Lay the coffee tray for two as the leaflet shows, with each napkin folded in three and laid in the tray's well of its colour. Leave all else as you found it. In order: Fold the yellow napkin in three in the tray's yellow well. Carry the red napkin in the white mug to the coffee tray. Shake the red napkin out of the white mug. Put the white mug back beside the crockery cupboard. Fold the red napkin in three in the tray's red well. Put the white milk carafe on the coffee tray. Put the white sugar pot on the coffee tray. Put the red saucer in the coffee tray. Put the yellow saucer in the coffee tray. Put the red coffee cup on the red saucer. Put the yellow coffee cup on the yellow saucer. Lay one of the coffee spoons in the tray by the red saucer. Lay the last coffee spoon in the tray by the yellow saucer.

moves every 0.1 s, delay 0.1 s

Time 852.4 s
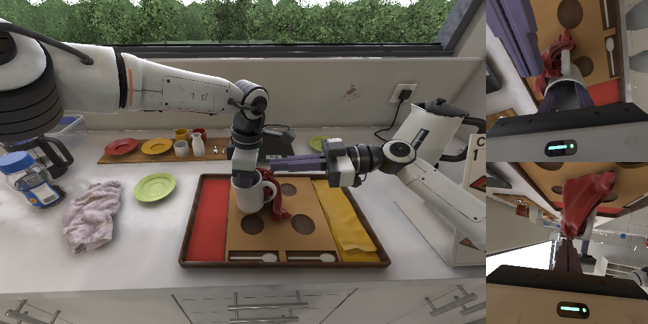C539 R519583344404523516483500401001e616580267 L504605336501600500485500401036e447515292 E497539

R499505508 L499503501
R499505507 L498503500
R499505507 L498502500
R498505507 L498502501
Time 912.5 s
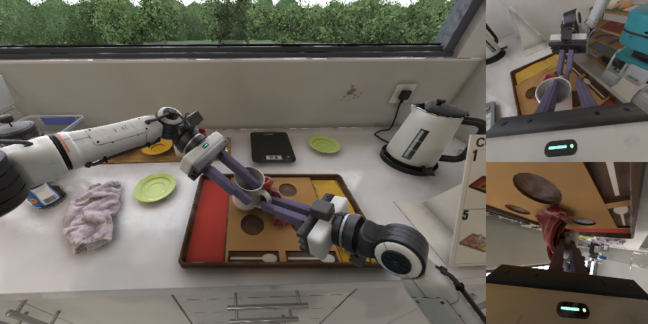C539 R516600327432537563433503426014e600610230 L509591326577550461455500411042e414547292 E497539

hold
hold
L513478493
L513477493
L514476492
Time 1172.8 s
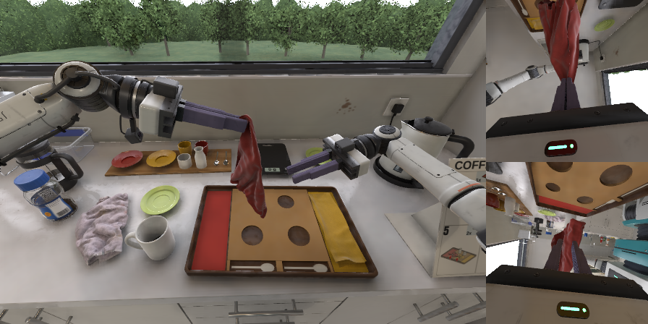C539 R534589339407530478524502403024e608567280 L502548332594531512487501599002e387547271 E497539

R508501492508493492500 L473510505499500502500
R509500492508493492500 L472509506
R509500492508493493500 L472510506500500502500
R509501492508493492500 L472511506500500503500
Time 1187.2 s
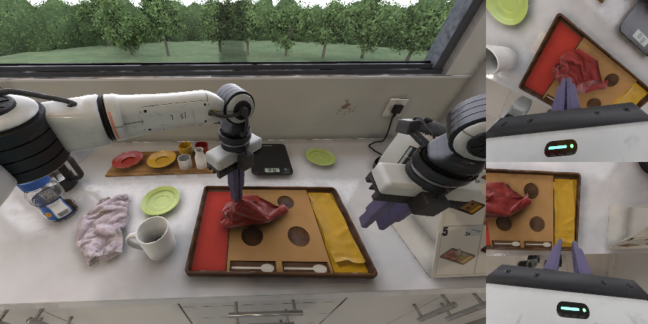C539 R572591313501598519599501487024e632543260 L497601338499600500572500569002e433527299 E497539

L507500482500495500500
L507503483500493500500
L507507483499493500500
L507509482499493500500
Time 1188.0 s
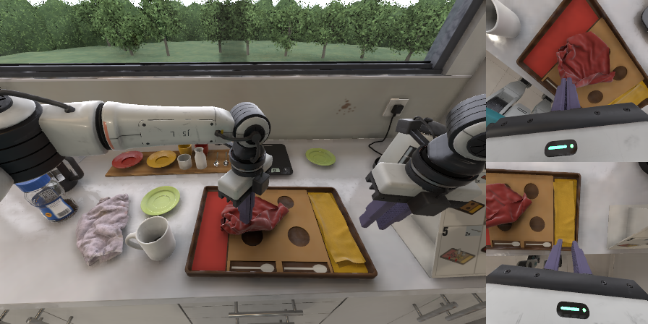C539 R572591313501598519599501487024e632543260 L503606322500600500558500582002e432528299 E497539

L506515485
L505515487500499500500
L504516488
L504517488
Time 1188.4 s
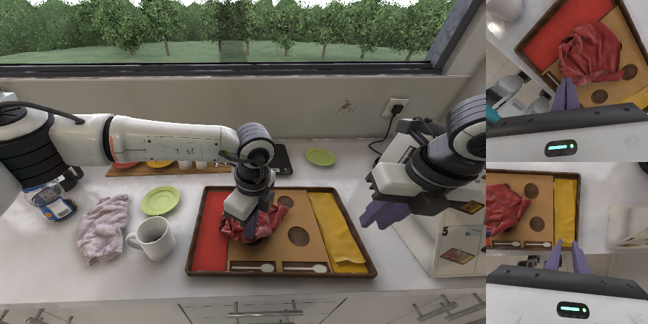C539 R573594308501598519599501487024e633546255 L506616311500600500553501585002e435535293 E497539

L504518489
L504516490
L503512492
L502507496
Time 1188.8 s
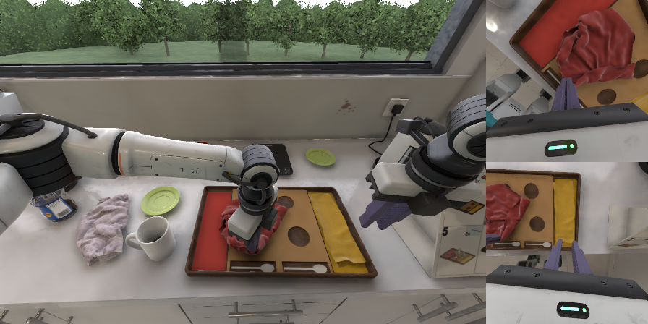C539 R573594308501598519599501487024e633546255 L508623306500600499553501585002e436538294 E497539

L501503498500499500500
hold
L500500500
hold
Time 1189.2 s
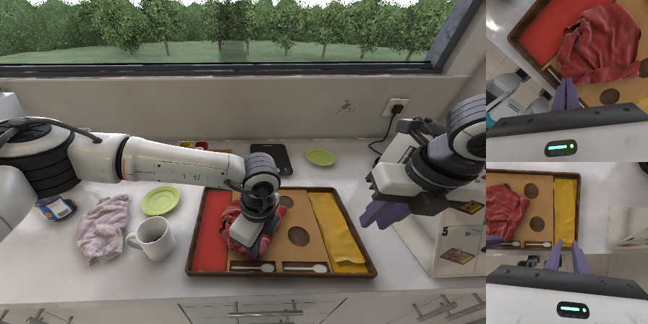C539 R573594308501598519599501487024e633546255 L508625305500600499553501585002e437538294 E497539

L500500500500500500522
hold
hold
hold
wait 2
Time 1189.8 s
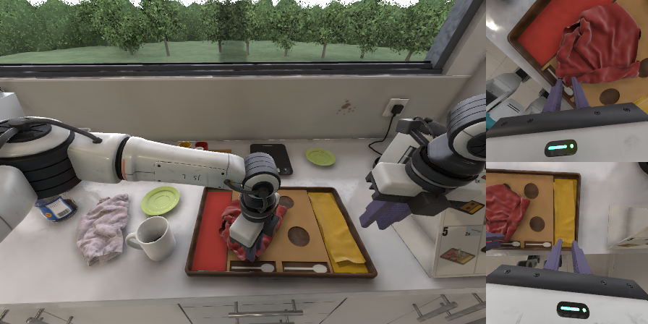C539 R573594308501598519599501487024e633546255 L508625305500600499553501585024e437538294 E497539

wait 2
L500497500
L500492500
L500485500e499488499
L500480501
R498500500499499500500 L497478503500501500500
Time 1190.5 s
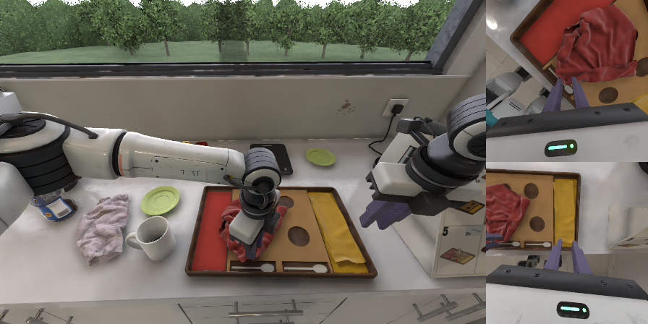C539 R573594308501598519599501488024e633547255 L508620305500600500553500585024e436534293 E497539

R495501500499498500500 L493479506500503500500
R489503499498495499500 L487484512500508500500
R483505498496491499500 L482488518500512500500
R480505498495490500500e490502518 L479490523500514500500
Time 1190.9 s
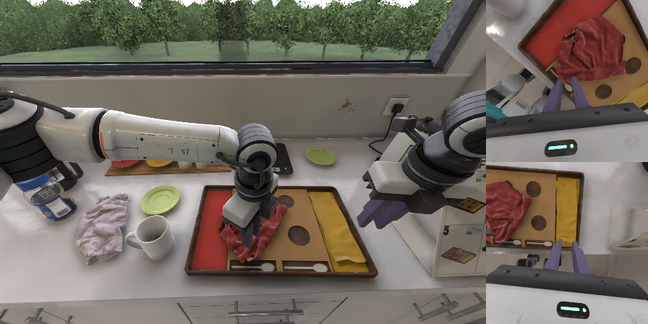C539 R569591313501599516600500493024e629544266 L503608315500600500560500580024e430527298 E497539

R479505498495490500500 L478490524500514500500
R478505497496489500500 L478491524500514500500
R478506497496490500500 L478492524500514500504
R475506498496491500500 L480494523500513500500
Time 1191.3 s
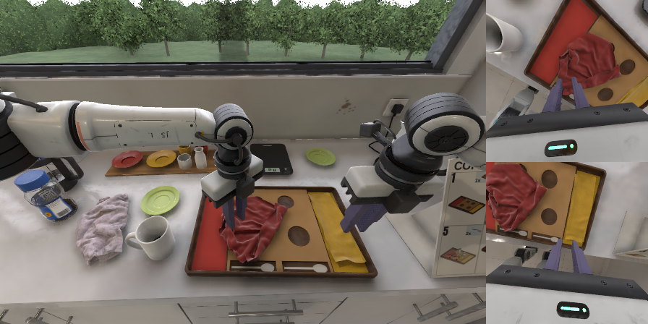C539 R559594312499600509600500509024e623547274 L493604325500600500576500565024e423527297 E497539

R471507499495491499500 L483497522500511501500
R469508499495492499500e476498527 L484500521500511501500
R468508499496492499500e476494525 L485501521500511500500
R468507498496492499500e474496524 L485500521500511500500
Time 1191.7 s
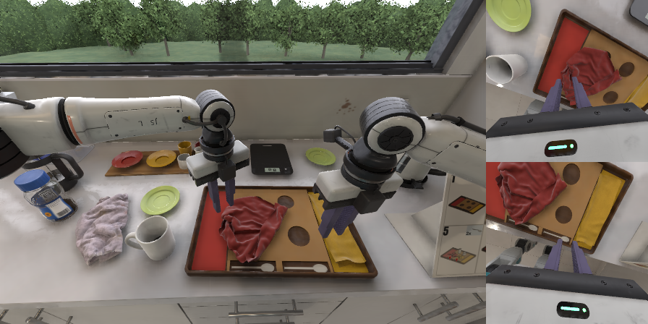C539 R546597311500600502598500522024e613547286 L486603335500600499586501550028e421528297 E497539

R468507498495492499500e474494522 L485500521501511500500
R469508499495492499500e472495521 L486501520501510500500
R471507499496493500500 L487500519501509500500
R478506499497495500500 L491500514500507501500
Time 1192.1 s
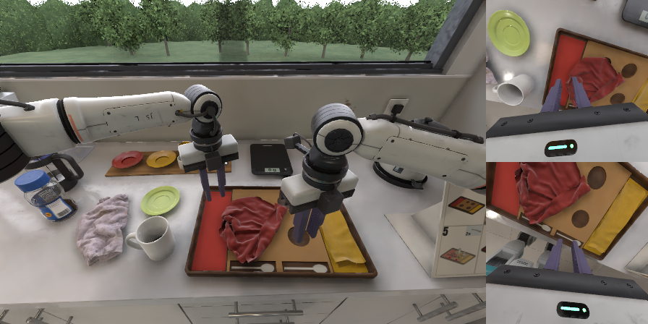C539 R533604305502600494594500534024e602549290 L480607338500600499593500537028e422533291 E497539

R487503500498496500500 L495499509500505501500
R494502500 L499500504
hold
L500500500
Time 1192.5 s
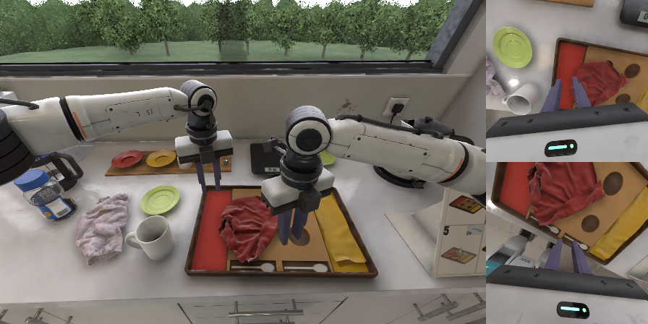C539 R528605305503600492592501538024e598549292 L479606342499600499595501531028e423533291 E497539

hold
hold
R498500500501500501500 L501501499500502500500
R495502499503500501500 L502502498500505500500
R490504498504500501500 L504504495499509499500
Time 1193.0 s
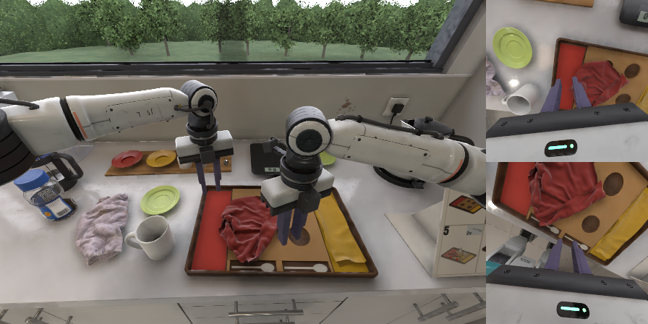C539 R528605305502600493592501538024e598549292 L479606342499600499596501529028e423533291 E497539

R486505498505499502500 L505506493498512499496
R484506498506499503500 L505506492497513500500
R484506497507499504500 L506506491497514500500
R483506497507499503500 L506506490498515500506
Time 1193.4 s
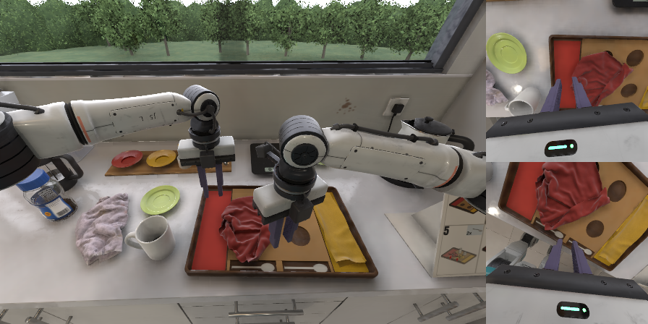C539 R521607304498600501592501539024e596551293 L481608339500600496599501511024e424535292 E497539

R483506497507499503505 L505506490498515500496
R483506498507499503500 L505507491497515500500
R483506498507499503500 L505507492497515500500
R484507499507499504500 L505508492498515500506
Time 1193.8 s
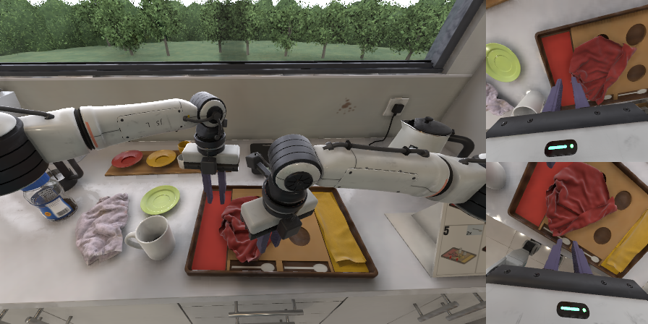C539 R513607308494599512591500540029e590550299 L483608340498600493599501487024e425533298 E497539

R486508499506499503500 L505509492498514500500
R488511500504500502500 L504512493498509500500
R490514501 L503514495
R493516503 L503516495
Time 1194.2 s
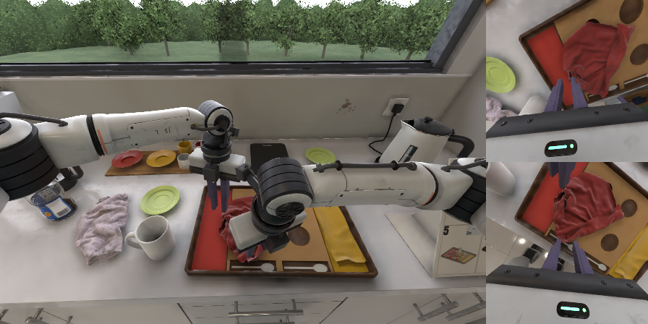C539 R507611308490598520591501541029e587553300 L484613337497599490596500471020e426536299 E497539

R495516503 L503515496
R496512503 L501512497
R497507502 L500508498
R499503501
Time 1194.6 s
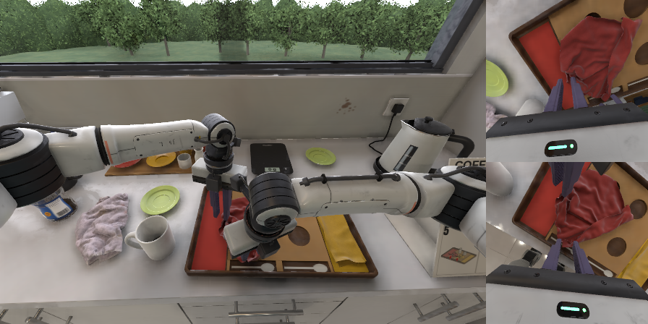C539 R506620304490598520591501541029e587559294 L486622329497599490596500471020e427542293 E497539

hold
hold
hold
R500501500 L500502500
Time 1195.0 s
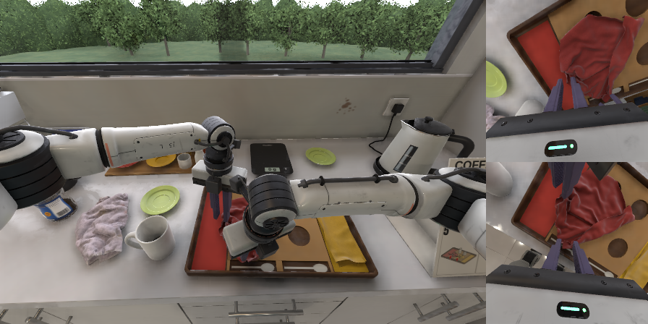C539 R505617309490598520591501541029e586556300 L485619335497599490596500471020e426539299 E497539

R499503501 L500504499
R499507501 L500507498
R499509501 L500510498
R500510501 L500511498
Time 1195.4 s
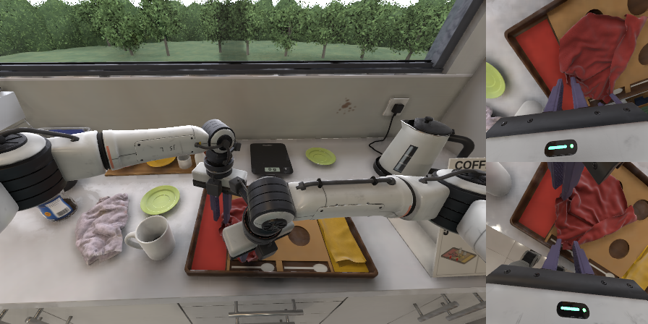C539 R504620310490598520591501541029e585557299 L485622335497599490596500471020e426540298 E497539

R500510501e500501499 L501510498
R500508501 L501507498
R499505501 L500505499
hold
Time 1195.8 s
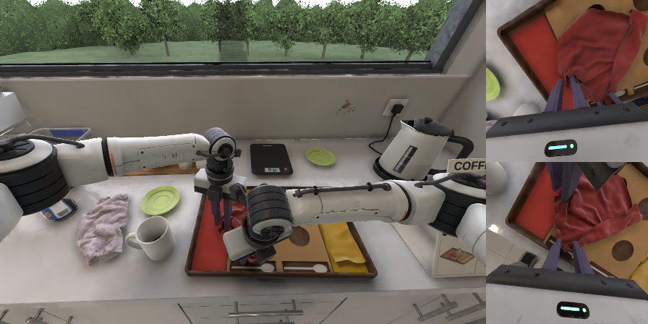C539 R505627304490598520591501541029e586562294 L486629328497599490596500471020e428546292 E497539

L500501500
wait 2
R500500501500500500490 L500500500500501500480
R500500501500500500490
R500500500500500500490
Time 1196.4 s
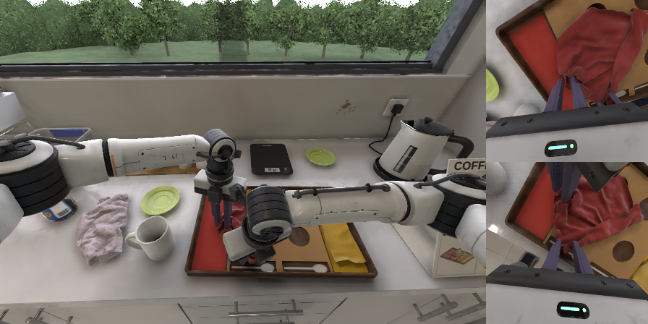C539 R504624310490598520591501541029e585559299 L486626334497599490595500470020e427543298 E497539

R500500500500500500490
R500500500500500500490
R500500500500500500491
R500500500500500500495
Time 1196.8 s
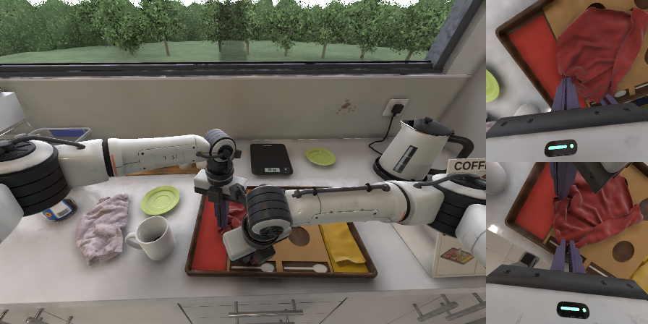C539 R504624310490598520591501541008e585559299 L486626334497599490595500470001e427543298 E497539

hold
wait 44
R500499499 L500499501
R500497498 L500497502
R500495498 L500495503
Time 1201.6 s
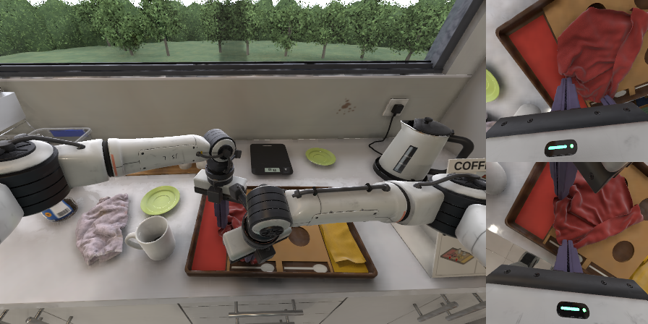C539 R505627304490598520591501542002e586562294 L486629328497599490596500470001e428546292 E497539

R500495499 L500495503
R499495499 L500495503
R499495498500499500500 L500495503
R499495498 L499495503
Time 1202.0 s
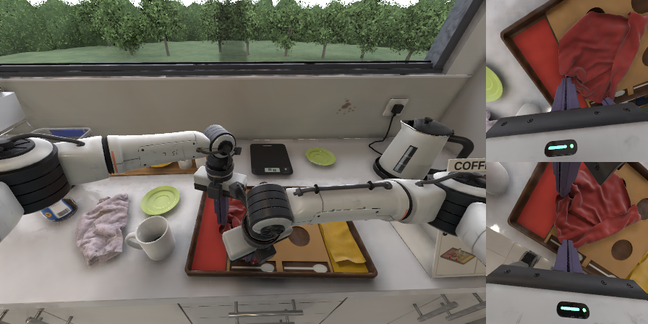C539 R504621309490598520591501541002e585557300 L485623335497599490595500470001e427541299 E497539

R500496498 L499495504
R499496498 L500496504
R499496498 L500496504
R499496498 L500496504
